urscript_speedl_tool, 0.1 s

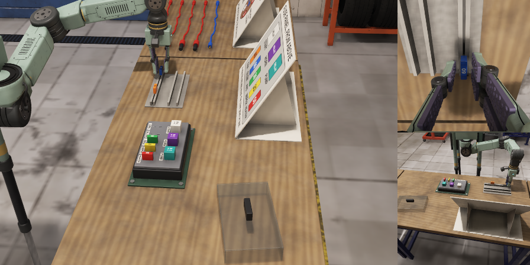R -147 833 1582, 0 100 0, -100 0 10, 23. Base. Camera 1757, -1 58 82, 100 2 0

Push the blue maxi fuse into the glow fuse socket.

speedl(in_tool([0.001, 0.000, 0.004, 0.00, 0.00, 0.00]), a=5)
rq_move(255)
set_base([0.000, 0.000, 0.00])
